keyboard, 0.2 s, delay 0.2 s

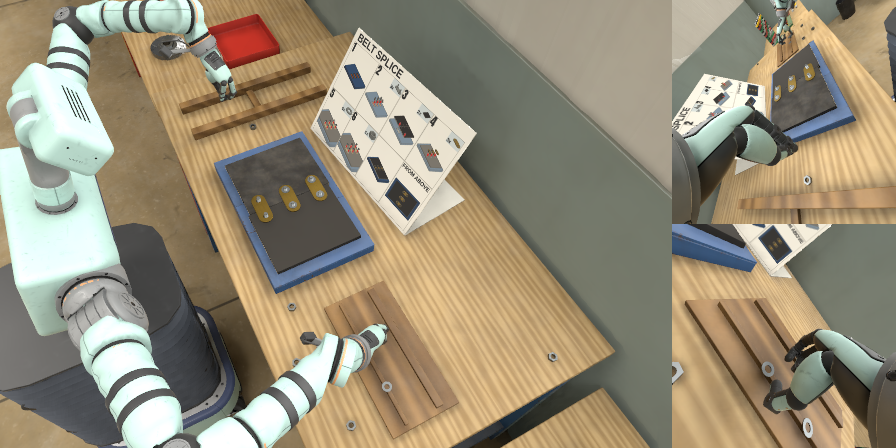R 71 1010 366, 5 100 3, 74 -6 67, 20, tips 14 17 91, 14 62 91, 5 37 62. L -276 883 964, -1 100 0, -78 -1 63, 0, tips 11 -40 102, 18 -37 104, 3 -41 105. Base. Camera 1887, 0 83 55, 100 0 0

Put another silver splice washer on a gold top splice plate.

R> a1 f6 w2 e5
